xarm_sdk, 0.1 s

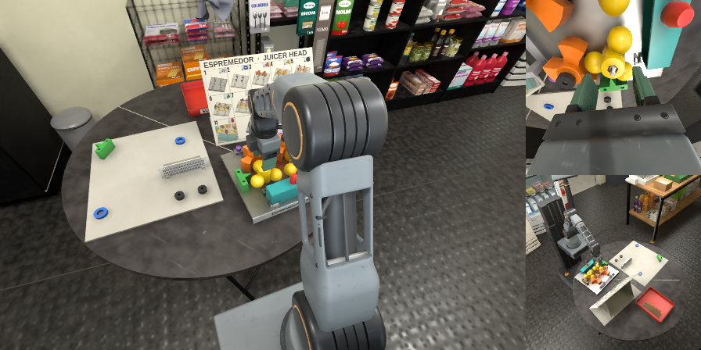R 510 -46 133, 0 0 -100, -100 -8 0, 56. Base. Head -20 49. Camera 13 140 665, 62 -23 -75, -34 -94 0
arm.set_servo_cartesian([510.2, -46.0, 133.0, 179.9, 0.2, -85.3])
arm.set_gripper_position(503)
base.move(0.0, 0.0, 0.0)
head.move(-20.1, 48.8)

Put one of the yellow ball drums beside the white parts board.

arm.set_servo_cartesian([510.7, -46.1, 130.9, 179.9, 0.2, -85.3])
head.move(-20.3, 48.7)
